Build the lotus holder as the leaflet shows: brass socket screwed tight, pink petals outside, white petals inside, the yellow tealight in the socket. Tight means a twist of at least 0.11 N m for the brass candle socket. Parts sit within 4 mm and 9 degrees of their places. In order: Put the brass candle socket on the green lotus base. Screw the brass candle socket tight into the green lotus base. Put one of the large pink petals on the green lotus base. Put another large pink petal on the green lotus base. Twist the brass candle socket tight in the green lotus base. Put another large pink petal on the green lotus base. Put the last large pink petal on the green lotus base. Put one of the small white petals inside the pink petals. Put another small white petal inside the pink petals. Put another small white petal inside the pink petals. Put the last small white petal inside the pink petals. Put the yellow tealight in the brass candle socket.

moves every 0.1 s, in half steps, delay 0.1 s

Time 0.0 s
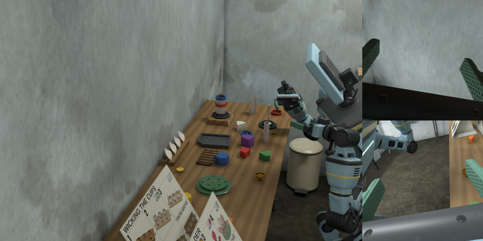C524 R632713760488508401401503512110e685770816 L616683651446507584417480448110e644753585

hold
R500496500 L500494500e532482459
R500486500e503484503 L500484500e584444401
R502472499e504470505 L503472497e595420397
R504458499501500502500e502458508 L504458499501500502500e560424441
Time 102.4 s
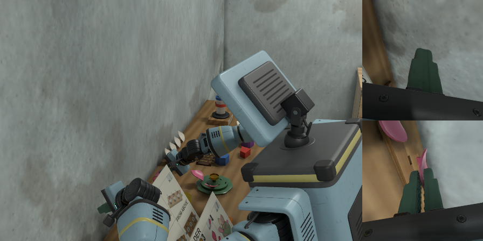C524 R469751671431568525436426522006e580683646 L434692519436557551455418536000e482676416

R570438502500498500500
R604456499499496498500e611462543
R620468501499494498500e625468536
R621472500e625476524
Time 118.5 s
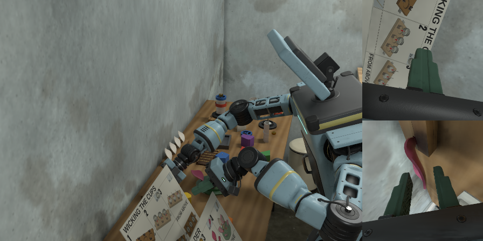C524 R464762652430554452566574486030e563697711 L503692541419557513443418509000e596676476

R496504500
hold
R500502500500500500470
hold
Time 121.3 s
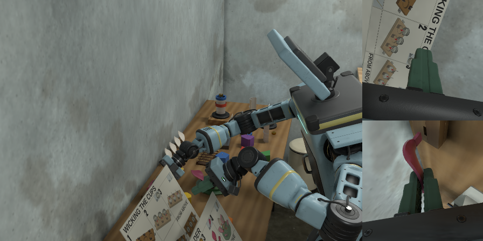C524 R463756652430554453567573486006e569709712 L503692541419557513443418509000e597676476

hold
hold
R500488500
R502472500500498500500
R508446500502494500500
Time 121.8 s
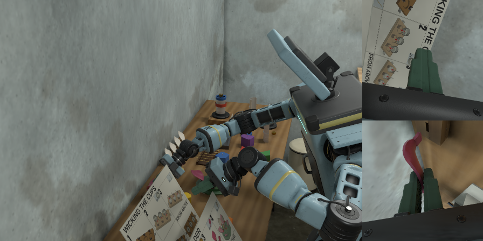C524 R464753652430554453567573486006e569708714 L503692541419557513443418509000e597676476

R520430495502486498500
R542434492506470496500
R567452489508454496500
R581456486510446495500
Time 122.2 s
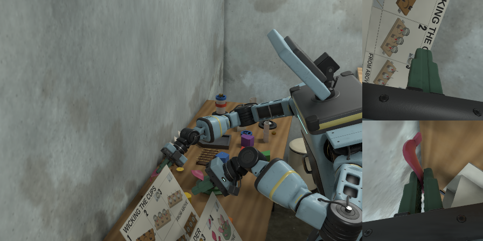C524 R472740651443558442569572503006e571701722 L503692541419557513443418509000e597676476

R587454485510442493500
R587456485510440493500
R583458488510444493500
R572466490508452494500
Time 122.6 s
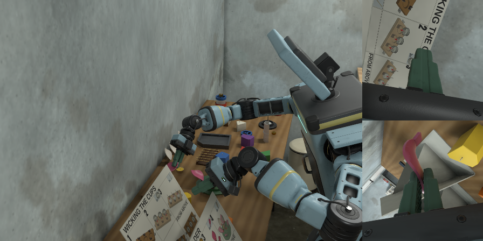C524 R491731649473565429564567537006e573697727 L503692541419557513443418509000e597676476

R556472495506462496500
R538482496504474496500
R524488497502484498500
R510496497502492498500
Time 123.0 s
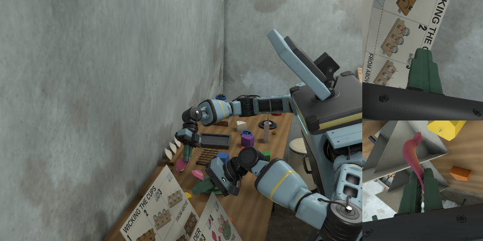C524 R500726648489568427557564552006e572695727 L503692541419557513443418509000e597676476

hold
R500500500
hold
hold
B500498500
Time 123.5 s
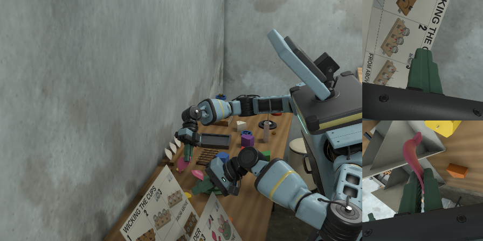C524 R500726648491568428557563553006e572694727 L503692541419557513443418509000e597676476

B501493500
B501487500
B501482500
B502477500
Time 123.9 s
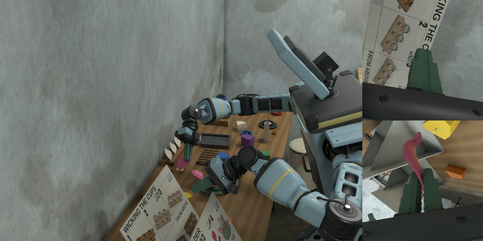C524 R500726653491568428557563553006e572694732 L503692545419557513443418509000e596676481

B502473501
B502470501
B503467501
B503465500
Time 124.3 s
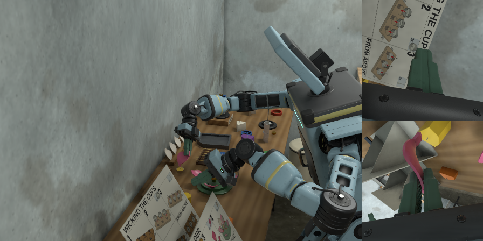C524 R500726665491568428557563553006e571694745 L503692558419557513443418508000e596676494

B503464500
B503464501
B503464501
B503465501
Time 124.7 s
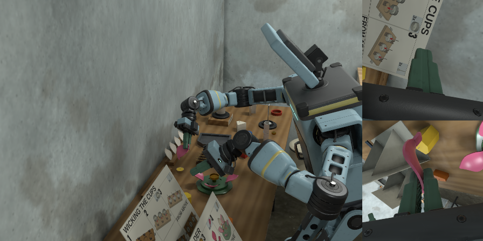C524 R499726681491568428557563553006e571694761 L502692574419557512443418508000e596676509

B502467500
B502471500
B502474500
B502478501
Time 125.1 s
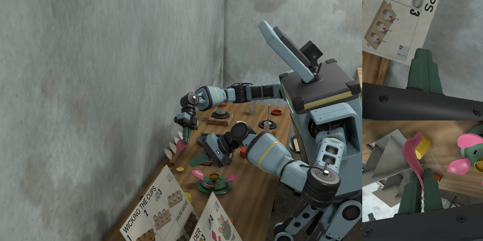C524 R499726695491568428557563553006e570694774 L502692587419557512443418508000e596676523

B502483501
B501488500
B500493500
hold
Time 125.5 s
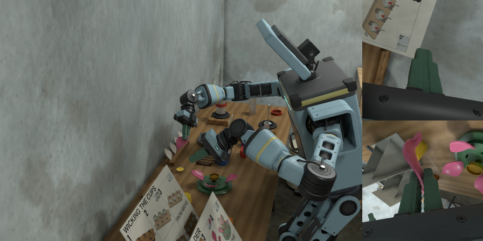C524 R498726700491568427556563553006e570694779 L502692593419557512443418508000e596676528

hold
hold
hold
hold
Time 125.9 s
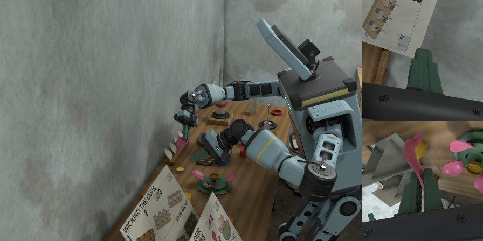C524 R498726700491568428556563553006e570694779 L502692592419557512443418508000e596676528

hold
hold
R508504500500494500500
R520508499500488500500
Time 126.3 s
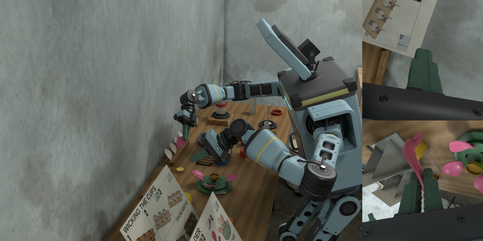C524 R500727700493568427555563555006e570695779 L502692592419557512443418508000e596676528

R538514498498478498500
R556518497496466498500
R578518494494456496500
R596518494490446496500
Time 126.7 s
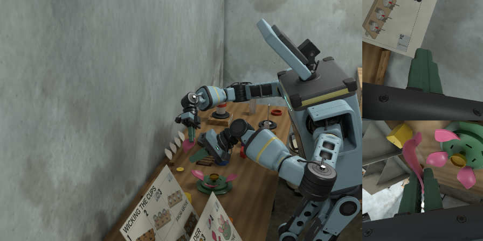C524 R511730699511566426543564564006e572698780 L502692592419557512443418508000e596676528

R600524495486442497500
R594534498484442495500
R578548498486448495500
R558562499486458497500
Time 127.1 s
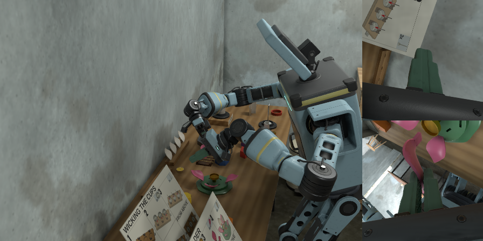C524 R531737699543558430517571569006e573704778 L502692592419557512443418508000e596676528

R534572500490474498500
R514574499496488498500
R504558500
R500540500
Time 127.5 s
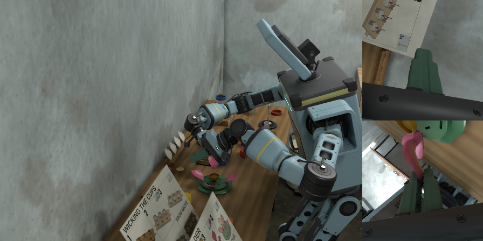C524 R536751699553553434510574567006e573711773 L502692592419557512443418508000e596676528

R500520500
R500508500
hold
hold
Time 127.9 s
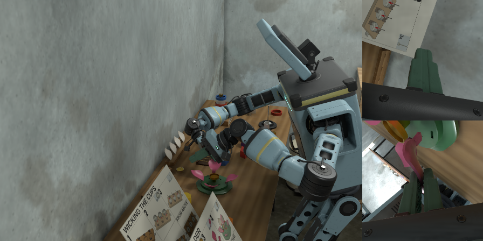C524 R535754699552553434509574567006e574712772 L502692592419557512443418508000e596676528

R504500502502496496500
R508502506502494494500
R508506506502496492500
R508510504502496494500
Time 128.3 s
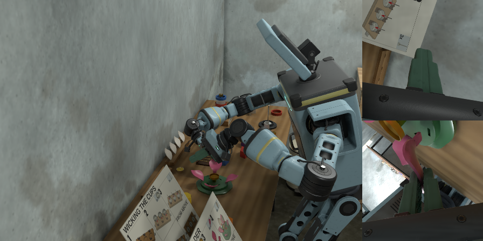C524 R537755700556552436511572568006e573712771 L502692592419557512443418508000e596676528

R506508502
R502502502500498498500
hold
R500500498500500500500
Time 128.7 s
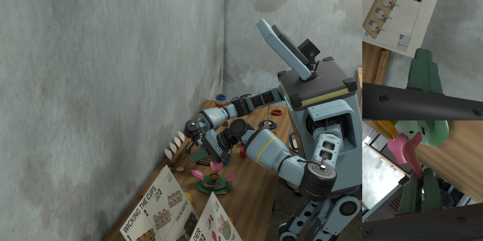C524 R538756700558551437511572569006e573712770 L502692592419557512443418508000e596676528

R500500498
R500500500
R496500504498504500500
R492498506498508500500
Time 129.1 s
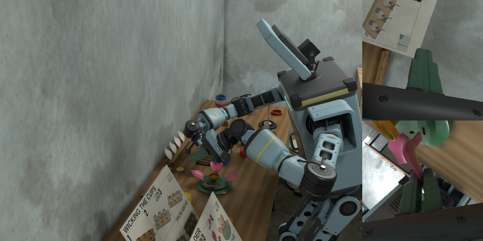C524 R537756700557551436511572568006e573712771 L502692592419557512443418508000e596676528

R490500506498508500500
R490502506
R492504506
R498504502
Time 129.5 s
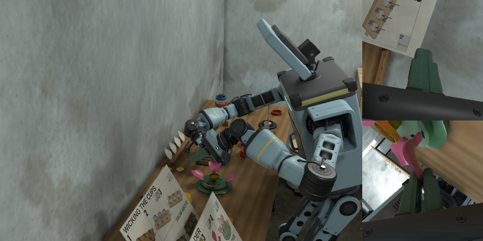C524 R535756702555550434514573567006e573712771 L502692592419557512443418508000e596676528

R504504498
R508504494
R510504494
R510506494
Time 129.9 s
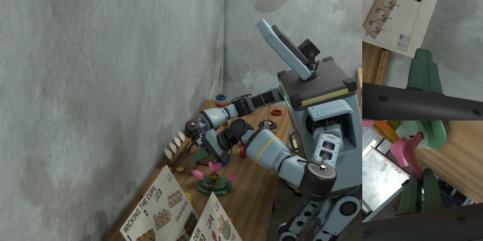C524 R537757701555551434514573567006e574713772 L502692592419557512443418508000e596676528

R508504496
R506504496
R502506498
R500508500
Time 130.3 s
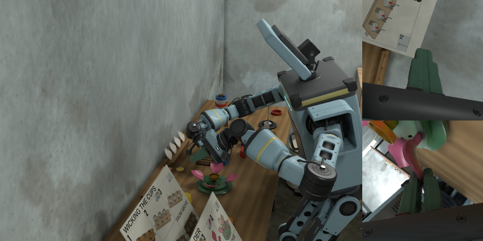C524 R538758700555551434514573567006e575714772 L502692592419557512443418508000e596676528

R498510500
R498514500
R498512500
R498512502
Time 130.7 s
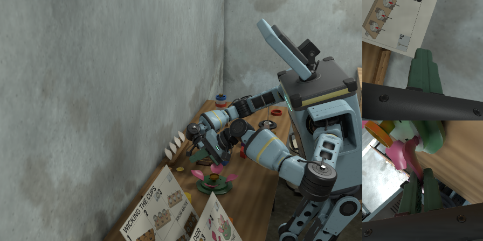C524 R538760700556550434514573567006e574714771 L502692592419557512443418508000e596676528

R498512502
hold
R498506500
R498500500
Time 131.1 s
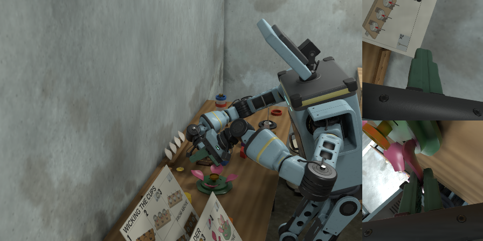C524 R538761700556550434514573566006e575715770 L502692593419557512443418508000e596676528

hold
R498500500500500500500
hold
hold
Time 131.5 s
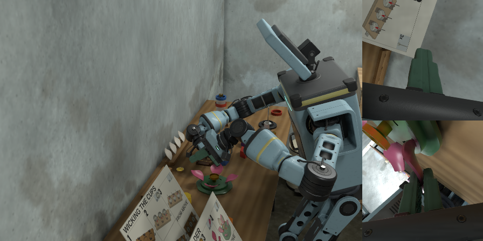C524 R538761700556550434514573567006e574715770 L502692592419557512443418508000e596676528

hold
R498500498502502502520
hold
R500500500500500500500
hold
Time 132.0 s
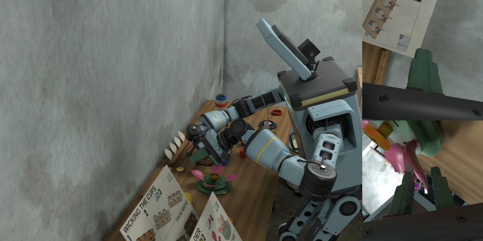C524 R538761700555550434514573567026e574715770 L502692592419557512443418508000e596676528

R496496506
R487490515
R477474529504502502500
R468456545510504506500
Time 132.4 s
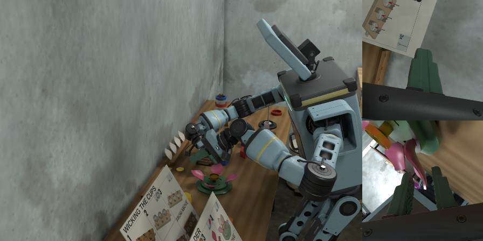C524 R535759703555551434514572568026e574713771 L502692592419557512443418508000e596676528

R467440560523510513500
R473428565537518522500
R477424569547522528474
R477428575549524530500
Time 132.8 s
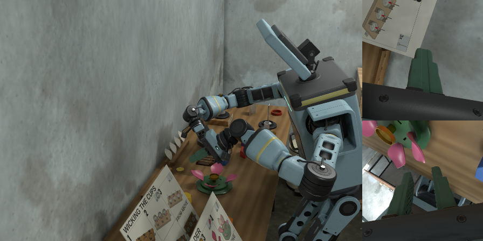C524 R529744717538574444513555582023e576699784 L502692593419557512443418508000e596676528

R476442585549528530500
R472460597547528532500
R471476607546528534500
R469490616544530534500
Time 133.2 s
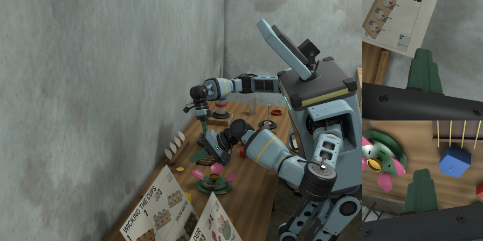C524 R522734738507595471522527594000e584687796 L502692592419557512443418508000e596676528

R471498609539528532500
R474500593533522529500
R479500569525516521500
R488502545517512513500
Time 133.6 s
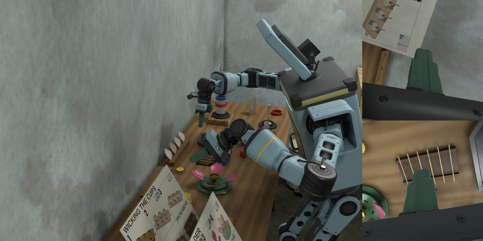C524 R517734758483598496534510593000e592684802 L502692592419557512443418508000e596676528

R495500524510506508500
R498500510
hold
hold
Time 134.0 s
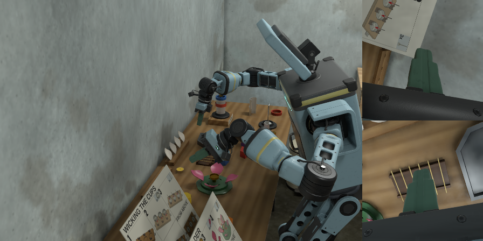C524 R516734761479598501536507593000e593683803 L502692592419557512443418508000e596676528

hold
B500502503
B501507511
R500500498 B503515522
B504523532
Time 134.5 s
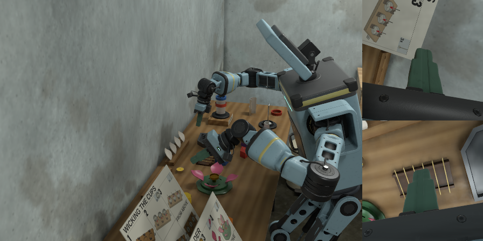C524 R511734752479598499532508594000e588683798 L505691583418557508443418506000e600676524

B504528540
B504531545
B505532546
B505530544
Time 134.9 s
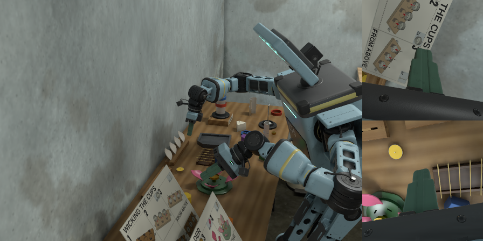C524 R500734724480598497521507598000e569683777 L514692555418557499443418499000e617676507

B504526538
B503520530
B502513519
B501505508
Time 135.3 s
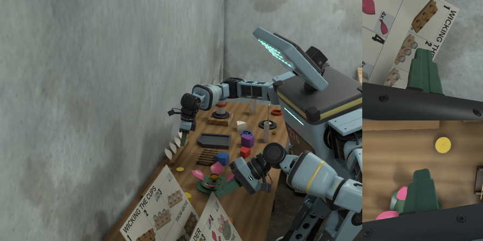C524 R493734700480598496511507599000e557683760 L523692534418557491443418493000e630676496

hold
hold
R497498493501502504500 B500501501
R493498486504506509500
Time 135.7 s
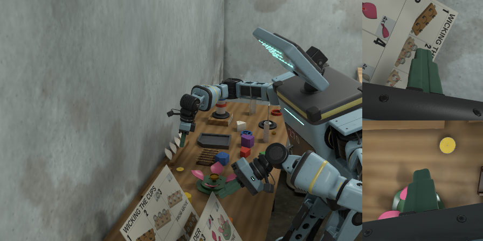C524 R493734700478597496512507599000e557683760 L523692534418557491443418493000e631676496

R484516507509510516500
R477540540511514525500
R469562569513518534500
R464568578514522538500
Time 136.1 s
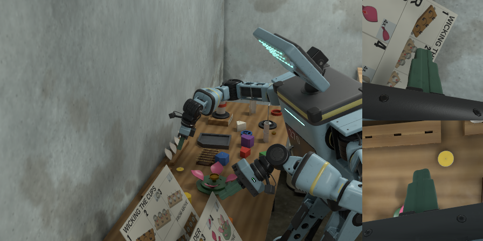C524 R488741707462592506521502598000e560686762 L523692534418557491443418493000e631676496

R466566570513520536500
R470556555511514527500
R476542534507508516500
R482528515
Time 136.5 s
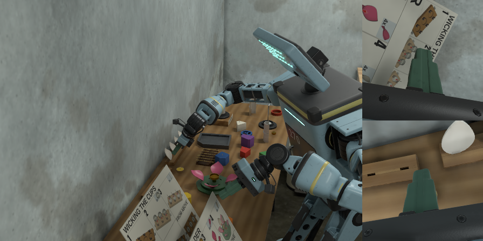C524 R481754719446582517531500595000e563691764 L524692533418557491443418493000e631676496

R489514504
hold
hold
hold
hold
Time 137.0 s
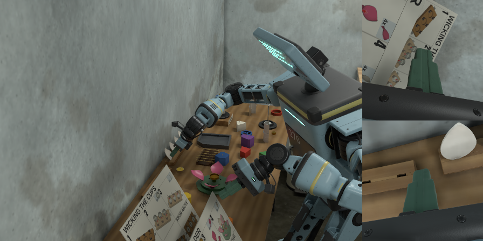C524 R480755719445582517531500595000e563692763 L524692533418557491443418493000e631676496

hold
R502500502
hold
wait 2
R500508502
